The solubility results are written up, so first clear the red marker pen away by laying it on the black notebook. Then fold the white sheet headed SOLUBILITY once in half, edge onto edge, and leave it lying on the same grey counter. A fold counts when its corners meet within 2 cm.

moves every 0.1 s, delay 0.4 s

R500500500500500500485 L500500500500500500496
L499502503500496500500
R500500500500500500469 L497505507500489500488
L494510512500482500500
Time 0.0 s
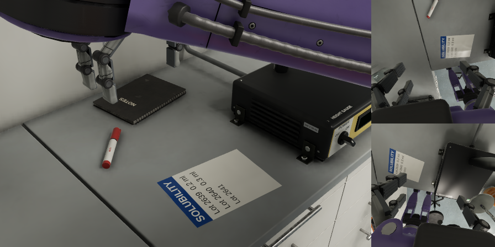C534 R548581454500600500574500567128e629513478 L483580402500600500574500567128e486514317

R500500500500500500460 L492513517500476500482
R500500500500500500466 L491514519500472500500
R500500501500500500470 L491513519500472500491
L491513519500472500500
R500500500500500500478 L491514519500472501491e500503519
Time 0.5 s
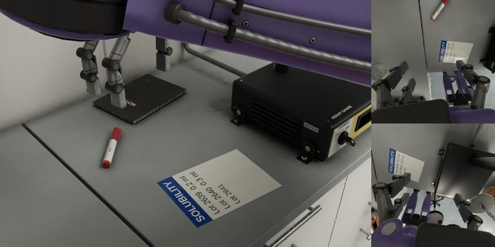C534 R548581454500600500574500567097e629513478 L481584407500600500554500584109e485515323

L491514518501472501500e501501519
R500500500500500500476 L491513519501472501491e501504519
L492513518500472500500
R500501500500500500476 L492514518500472500492
L491513518501472501500
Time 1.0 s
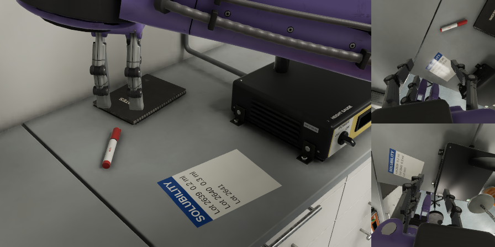C534 R548581454500600500574500567051e629513478 L476592417500600500502500600092e484518334

L492513517501472501492
L493513515500473500500
L493512515500473500491
L493512515500472501500
R500500500 L494513514500472501500
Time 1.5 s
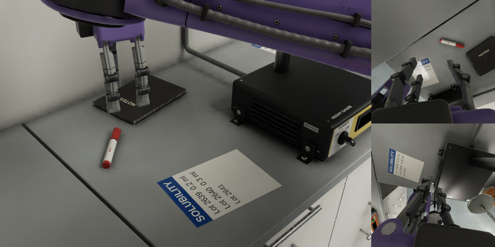C534 R548581454500600500574500567020e629513478 L471599427500600500450500587070e485522345

L492518518501473500500
L488526525501475500500
L486533528500476501500
L487538528500475501500
L490534524500477501500
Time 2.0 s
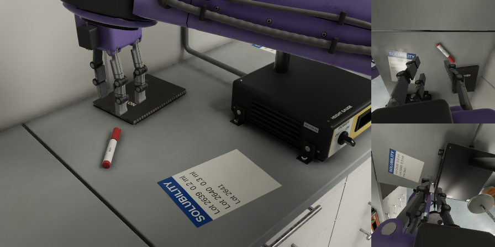C534 R548581454500600500574500567020e629513478 L467607436501600500413500549061e487528356

L493527517501482501500
L495515510501489501500
hold
L500501501
hold
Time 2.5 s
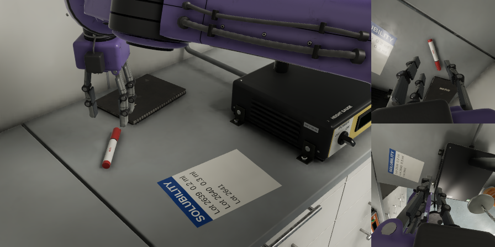C534 R548581454500600500574500567020e629513478 L461625449501600500400501508061e495543375

L500500500500500500500
hold
L499502500
L499513499
L499523498500500500497
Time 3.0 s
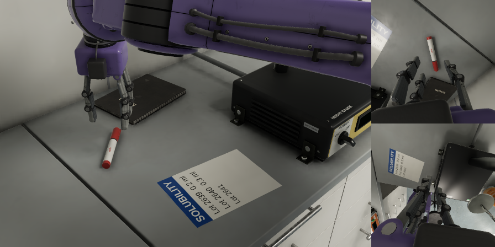C534 R548581454500600500574500567020e629513478 L460626450500600500400500504061e496544376

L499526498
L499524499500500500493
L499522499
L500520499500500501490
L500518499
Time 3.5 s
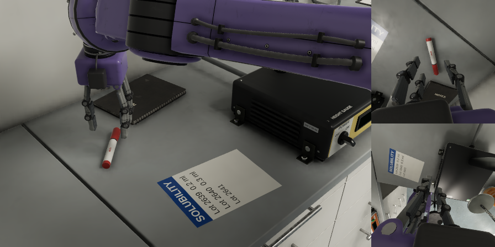C534 R548581454500600500574500567020e629513478 L460634449500600500400500504061e497549378

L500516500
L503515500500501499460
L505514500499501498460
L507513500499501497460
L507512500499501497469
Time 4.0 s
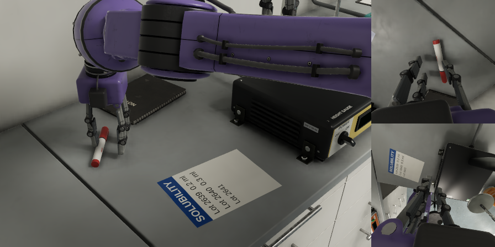C534 R549581454500600500574500567020e629513478 L458642449498600500400498503051e500555380

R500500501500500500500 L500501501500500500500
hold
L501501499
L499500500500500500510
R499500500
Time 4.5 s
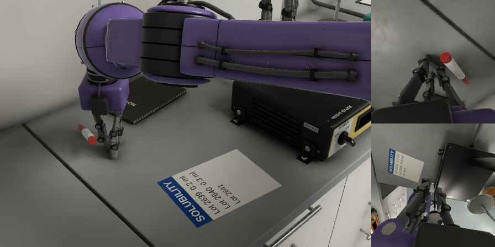C534 R548582454500600500574500567020e629514478 L459646449499600500400499504009e500557380

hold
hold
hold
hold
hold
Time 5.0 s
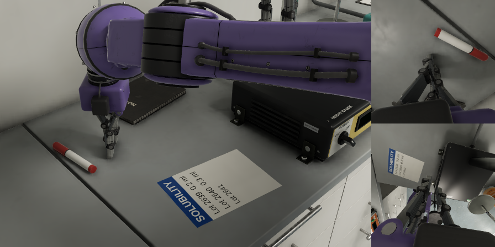C534 R548582454500600500574500567020e629514478 L460646449499600500400500504000e500557380

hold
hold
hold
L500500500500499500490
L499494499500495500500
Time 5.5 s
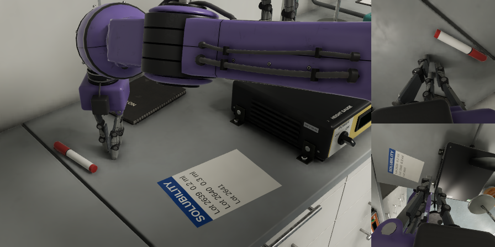C534 R548582454500600500574500567020e629514478 L460646449500600500400500504010e500557380

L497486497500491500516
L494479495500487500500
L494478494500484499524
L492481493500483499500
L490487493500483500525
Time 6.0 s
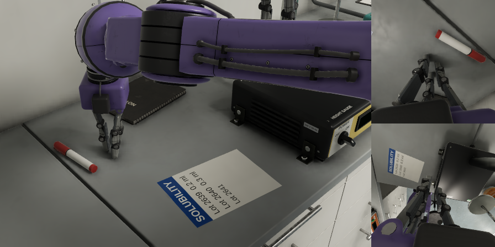C534 R548582454500600500574500567020e629514478 L459643448499600500400499497010e498554378

L490492492501484501500
L490493492501484501506
L489494492501483500500
L489495492501483500505
L488495491501483501500
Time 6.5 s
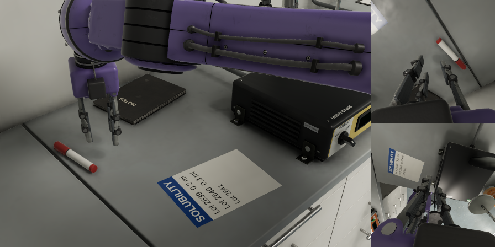C534 R548582454500600500574500567020e629514478 L454634444499600501407499463042e494548373

L488495491501484501506
L488495491501484501500
L489496491501485501500
L491497493501488500500
L494498495501492500500
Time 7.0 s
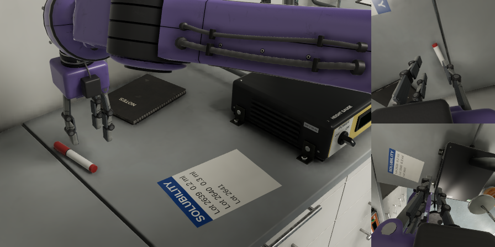C534 R548582454500600500574500567020e629514478 L448631440497600502422500438058e492546369

L497499498500496500500
L499499500500499500503
hold
hold
hold
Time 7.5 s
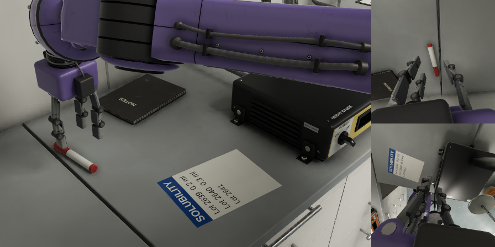C534 R548582454500600500574500567020e629514478 L444629436496600503435500424058e490545366

hold
hold
hold
L500513500500499500500
L501525500500499500494
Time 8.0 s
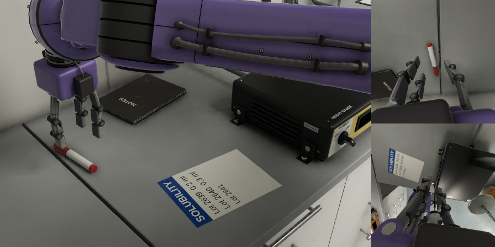C534 R548582454500600500574500567020e629514478 L444629436496600504435500424061e490544366

L501529500
L499524501500500501489
L499522501
L500520500
L500511501500500500500
hold
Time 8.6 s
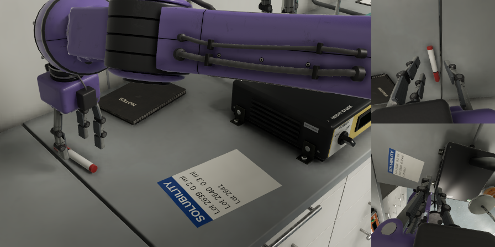C534 R548582454500600500574500567020e629514478 L444639436496600503436500423058e492552369

hold
L500501499500500500460
L500501499500500500460
L500501500500500500460
L500501500500500500460
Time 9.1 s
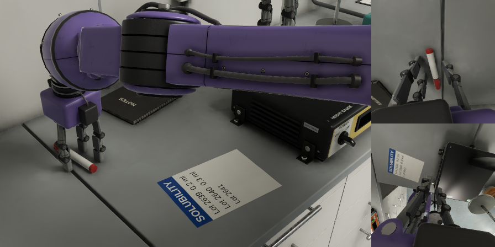C534 R548582454500600500574500567020e629514478 L444645437496600503436500423050e494556371

L499501499500500500463
hold
R500500500 L500499500
L500494501
L500488501
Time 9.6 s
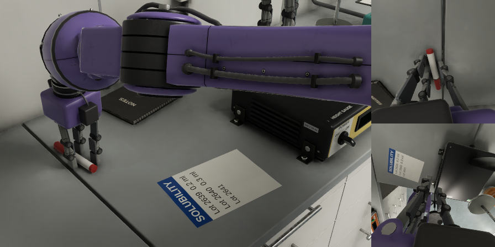C534 R548582454500600500574500567020e629514478 L444645437497600503436501423016e494556371

L501479502
L501474503
L502474506
L503481507
L502490505
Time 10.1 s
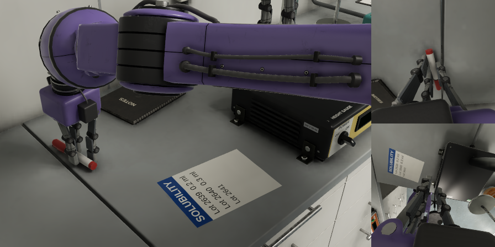C534 R548582454500600500574500567020e629514478 L444642437496600503436500423015e493552369

L501497502
hold
hold
L504500506499506502500
L508500514499513504500
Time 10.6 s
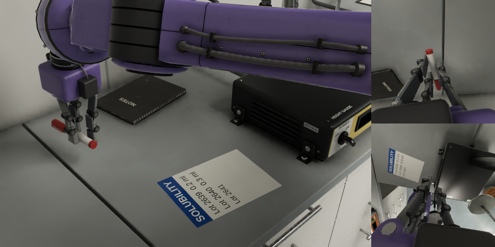C534 R548582454500600500574500567020e629514478 L445632440496600503436500423015e492547370

L513499521499519505500
L515499525499522506500
L516499526498524507500
L516499526498524507500
L516499527499524507500
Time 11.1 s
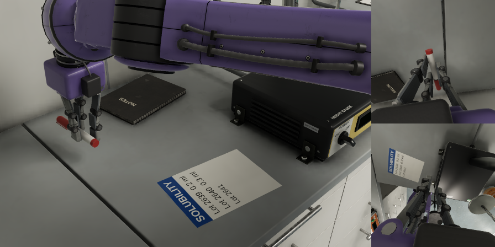C534 R548582454500600500574500567020e629514478 L447631443493600503427497432015e494547373

L516499527499524506500
L516499526499524506500
L515499527499524507500
L516499527499525507500
L516499527499525506500
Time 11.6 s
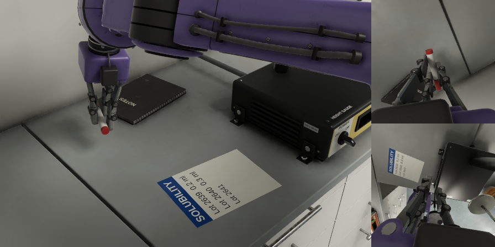C534 R548582454500600500574500567020e629514478 L456631458482598505405485472015e500546381

L516499527499524506500
L516499526498524507500
L514500524498524507500
L512501521499523506500
L512504520500519505500
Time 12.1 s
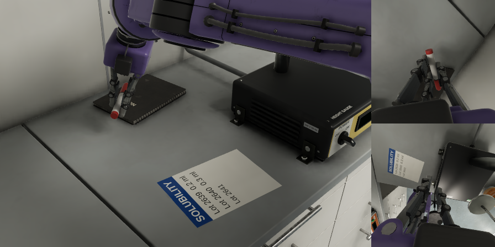C534 R548582454500600500574500567020e629514478 L466630475474596514407472523015e506547389

L512509520500514504500
L508517516500507502500
L504523510
L501521504500500500500
L500514501
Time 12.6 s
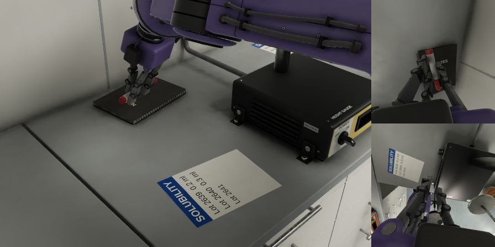C534 R548582454500600500574500567020e629514478 L472631486471593522425464555015e513551396

L500506500
hold
hold
hold
L500501500500500500514
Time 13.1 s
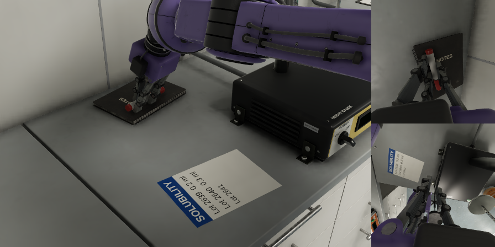C534 R548582454500600500574500567020e629514478 L474641490472593522427464558015e522559401

hold
L500500500
hold
hold
hold
L502494499500500500506
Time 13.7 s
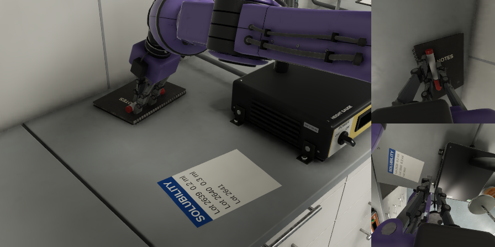C534 R548582454500600500574500567020e629514478 L474641490471593523427463558021e522559401

L506481496
L510469490500501500506
L514465483e467456477
L516472480498505500507e473463478
L514484481496514500500e479477480
